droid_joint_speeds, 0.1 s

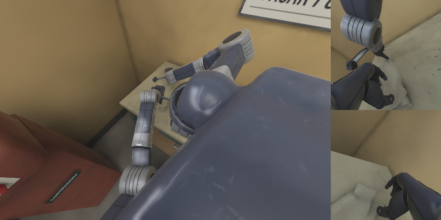R joints 87 94 -131 91 16 -44 104, 409 -627 908, 9 -32 -94, 65 -70 30, 33, tips 15 14 125, 15 80 125, 7 44 74, -10 40 66, -22 39 59. L joints -74 57 19 42 -10 -48 -9, 338 -428 928, 8 -19 -98, -38 90 -21, 26, tips 15 -18 125, 15 -75 125, 6 -43 74, -10 -40 66, -21 -39 60. Torso joints 614. Camera 71 -63 1463, 31 -47 -83, -84 -55 0

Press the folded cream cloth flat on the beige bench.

[-0.03, -0.10, -0.07, -0.04, -0.13, -0.03, 0.11, 0.65, 0.000, 0.000, 0.000, 0.000, 0.000, 0.000, 0.000, 0.000, 0.000, 0.000, 0.000, 0.000, 0.000, 0.000, 0.000, 0.03, 0.16, -0.04, -0.58, -0.13, 0.42, 0.16, 0.73, 0.000, 0.000, 0.000, 0.000, 0.000, 0.000, 0.000, 0.000, 0.000, 0.000, 0.000, 0.000, 0.000, 0.000, 0.000, -0.017]
